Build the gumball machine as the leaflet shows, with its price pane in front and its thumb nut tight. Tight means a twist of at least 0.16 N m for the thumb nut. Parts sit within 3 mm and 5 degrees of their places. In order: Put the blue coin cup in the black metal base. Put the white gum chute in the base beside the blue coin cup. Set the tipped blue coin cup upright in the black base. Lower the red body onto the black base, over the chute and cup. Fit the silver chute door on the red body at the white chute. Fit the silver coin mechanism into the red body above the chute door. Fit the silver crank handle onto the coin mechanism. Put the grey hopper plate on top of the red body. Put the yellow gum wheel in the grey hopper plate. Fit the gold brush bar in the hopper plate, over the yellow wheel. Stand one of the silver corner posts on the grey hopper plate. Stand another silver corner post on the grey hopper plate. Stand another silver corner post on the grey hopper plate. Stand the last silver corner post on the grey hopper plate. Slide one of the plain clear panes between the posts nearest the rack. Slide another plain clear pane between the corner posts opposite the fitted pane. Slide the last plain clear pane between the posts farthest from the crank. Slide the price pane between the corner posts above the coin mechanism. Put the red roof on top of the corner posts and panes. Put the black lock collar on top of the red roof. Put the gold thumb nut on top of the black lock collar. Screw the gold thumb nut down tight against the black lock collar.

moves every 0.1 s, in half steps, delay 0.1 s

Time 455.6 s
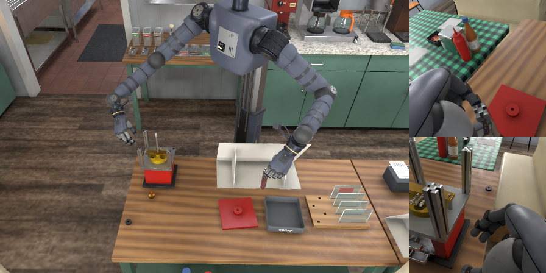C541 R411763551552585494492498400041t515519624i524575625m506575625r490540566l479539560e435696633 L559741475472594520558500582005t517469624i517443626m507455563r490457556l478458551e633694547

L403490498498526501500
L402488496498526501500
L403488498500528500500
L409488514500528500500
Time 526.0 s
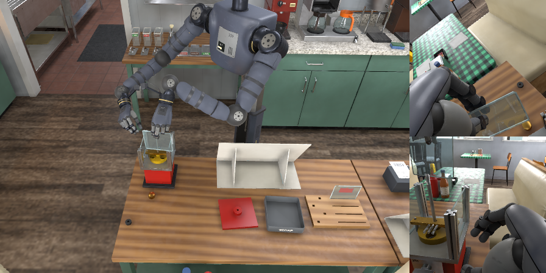C541 R416751557556574464477472407041t515519624i524575625m506575625r490540566l479539560e441704656 L446716507483599497508504600000t515461623i523449625m506449624r490457556l478458551e530702527

L488508510498492504500
hold
L502498499500500500500
L502498499
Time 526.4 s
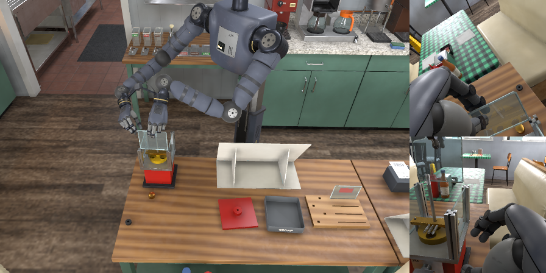C541 R416751556556574464477472407041t515519624i524575625m506575625r490540566l479539560e441704656 L444718508481598494502506600000t515461623i523449625m506449624r490457556l478458551e528702529

L500500500
L498502501
L497504503500498497500
L497506503
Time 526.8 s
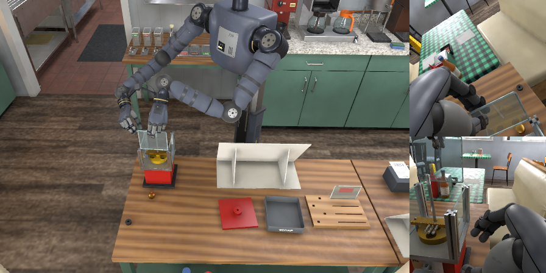C541 R416751556556574464477472407041t515519624i524575625m506575625r490540566l479539560e441704656 L444718508482598495502506600000t515461623i523449625m506449624r490457556l478458551e527702529

L497504503
L498502501
hold
hold
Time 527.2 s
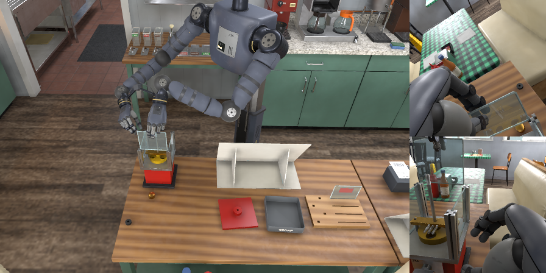C541 R416751556556574464477472407041t515519624i524575625m506575625r490540566l479539560e441704656 L443719509483598494501506600000t515461623i523449625m506449624r490457556l478458551e527702529

L498502501500502500500
L498504504
hold
hold
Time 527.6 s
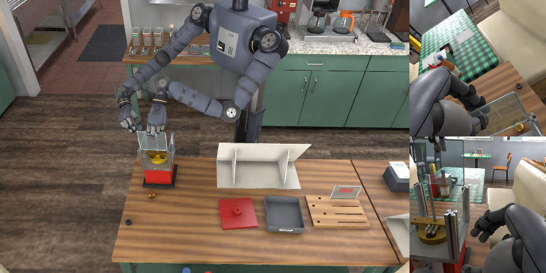C541 R416751556556574464477472407041t515519624i524575625m506575625r490540566l479539560e441704656 L443719509483598495502506600000t515461623i523449625m506449624r490457556l478458551e527702530

L500502500
L499504498
L500506500
L501506502t501482493i497511495m499508496
hold
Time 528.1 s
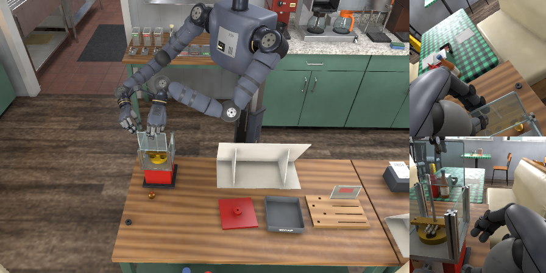C541 R416751556556574464477472407041t515519624i524575625m506575625r490540566l479539560e441704656 L442720509483598495502506600000t515461623i523449625m506449624r490457556l478458551e527702530

hold
hold
L500504500
L501508502500502500500
